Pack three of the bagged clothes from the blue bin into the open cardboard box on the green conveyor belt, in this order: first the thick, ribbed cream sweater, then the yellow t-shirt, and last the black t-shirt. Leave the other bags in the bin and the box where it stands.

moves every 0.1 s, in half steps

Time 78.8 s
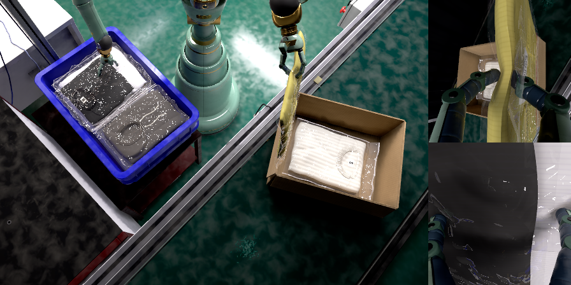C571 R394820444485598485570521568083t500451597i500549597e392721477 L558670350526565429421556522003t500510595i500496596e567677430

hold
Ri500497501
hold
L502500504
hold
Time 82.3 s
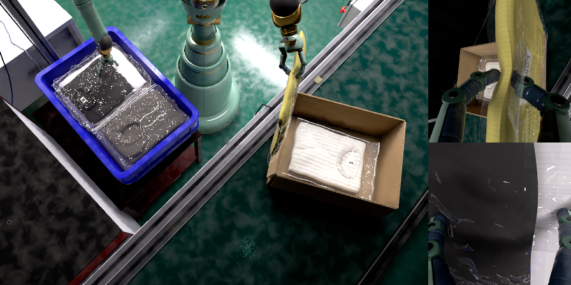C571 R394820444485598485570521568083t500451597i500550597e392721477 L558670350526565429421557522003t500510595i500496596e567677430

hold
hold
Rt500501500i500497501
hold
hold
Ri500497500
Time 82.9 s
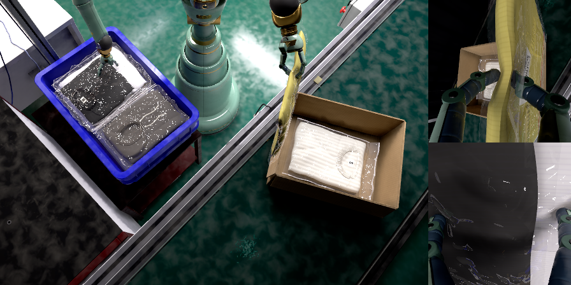C571 R394820444485598485570521568083t500451596i500549597e392721477 L558670350526565429421557522003t500510595i500496596e567677430

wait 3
Rt500502501
hold
hold
Rt500502501i500497502
hold
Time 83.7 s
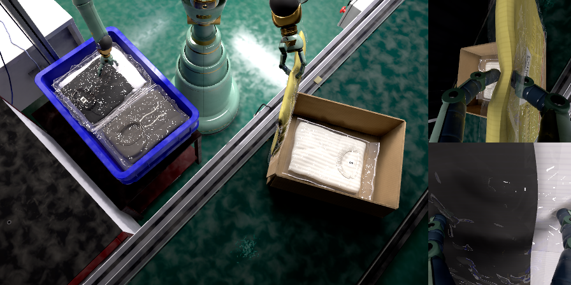C571 R394820444485598485570521568083t500451597i500550596e392721477 L558670350526565429421557522003t500510595i500496596e567677430

hold
hold
hold
hold
Rt500501500
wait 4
Rt500505500i500494500 L518500503498508498500t500488494i500519488
Ri500495500 L536502500496516496500
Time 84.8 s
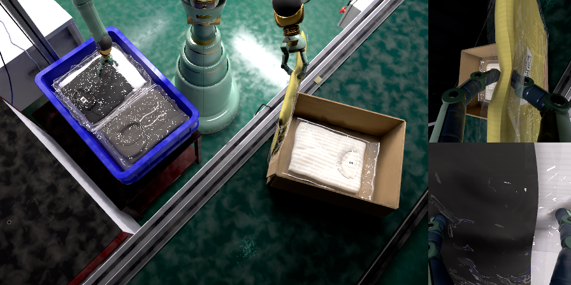C571 R394820444485598485570521568083t500453596i500548597e392721477 L560670350524564427422558525003t500509595i500496596e568678430

Rt500505500i500495500 L556502495492522494500
Rt500505500i500494500 L569502489490526492500i500520487
Rt500505501i500493501 L577502490490530492500
Ri500493501 L579502490490532492500
Rt500504500i500492501 L579506490490530492500
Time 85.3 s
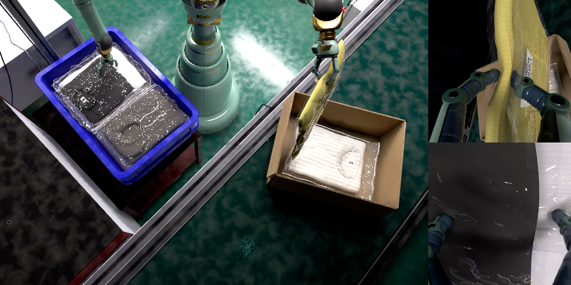C571 R394820444485598485570521568077t500456596i500545596e392721477 L579671346508557418435566539002t500509595i500496596e579683433

Rt500504500i500492501 L575514489492524492500
Rt500504500i500492501 L565530487494516494500
Rt500499501i500492501 L555544487496508496500
Ri500492501 L551552486498500498500
L547554486
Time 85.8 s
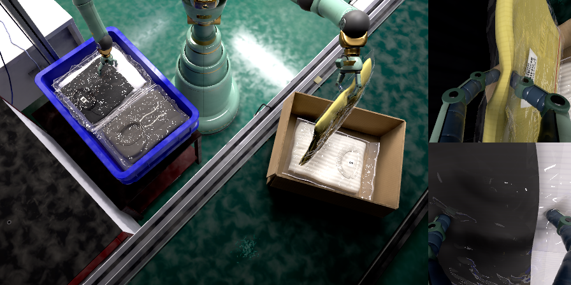C571 R394820444485598485570521568075t500455596i500541596e392721477 L595682342502554416442569542002t500509595i500496596e583690432

Ri500492501 L543558486500494500500
Rt500502500i500492501 L539562488500490500500e508524492
Ri500492501 L537564486500488500500e502524492
Rt500505501 L533566486500486500500e500528490
Rt500510502i500485501 L531566485500486500500e498530492
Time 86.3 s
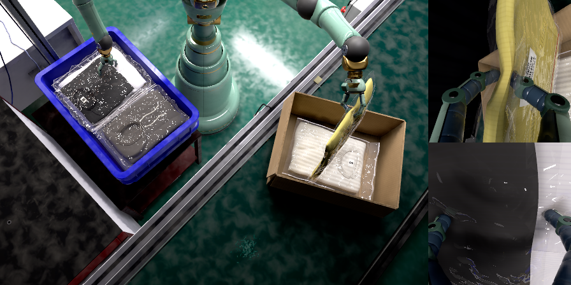C571 R394820444485598485570521568072t500456596i500539596e392721477 L606700337511554416438569537002t500509595i500496596e585697431

Rt500506500i500492501 L527564489500484500500e498530492
Rt500505500i500493501 L504564494500482500500e512530503
Ri500494501 L476562501502482500500
Rt500504500 L451548510502482502500
Rt500505500 L437536515502482502500
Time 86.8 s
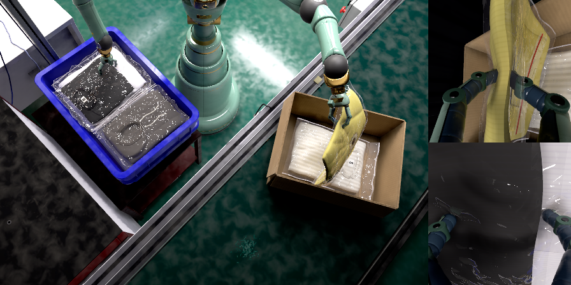C571 R394820444485598485570521568067t500460596i500538596e392721477 L602716336524555420432568527001t500509595i500497596e589704433

L431532517504484504500
Rt500500501i500493501 L431534517504488504500i500519488
Ri500498501 L435536515504490504500
Rt500507501i500489501 L439540515504492506500
Rt500515501i500479500 L443546515504494508500
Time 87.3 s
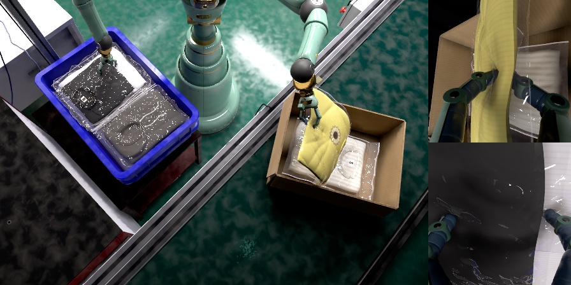C571 R394820444485598485570521568065t500462597i500538596e392721477 L584726340529559425427564522001t500508595i500497596e590707433

Rt500520500i500471498 L455554514506496510500
Rt500516499i500474497 L482560505507496514500e494516494
Rt500514498i500477496 L508566494507496516500
Rt500513497i500480495 L529566489507498516500
Rt500513497i500481495 L539562488507498516500
